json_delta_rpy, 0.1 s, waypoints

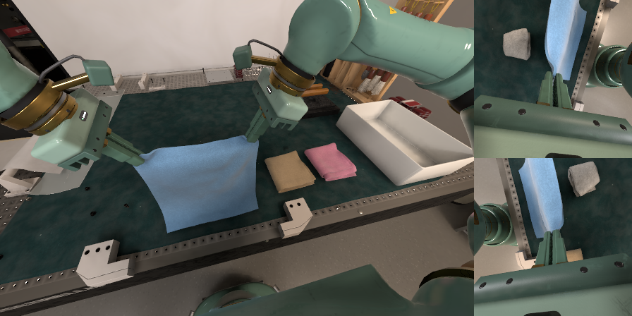R 426 -110 1054, 9 38 -92, 99 1 10, 3. L 416 131 1052, 12 -37 -92, -99 -5 -11, 4. Base. Camera 175 -17 1289, 63 -15 -76, -22 -97 0

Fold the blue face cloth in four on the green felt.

{"right": {"position": {"x": 30.1, "y": 0.5, "z": -14.7}, "rotation": {"roll": 0.8, "pitch": -2.3, "yaw": -0.1}}, "left": {"position": {"x": 30.7, "y": 0.8, "z": -14.4}, "rotation": {"roll": -1.0, "pitch": -2.4, "yaw": 0.7}, "grip": 0.01}, "base": {"forward": 0.0, "left": 0.6, "turn_left": 0.0}}
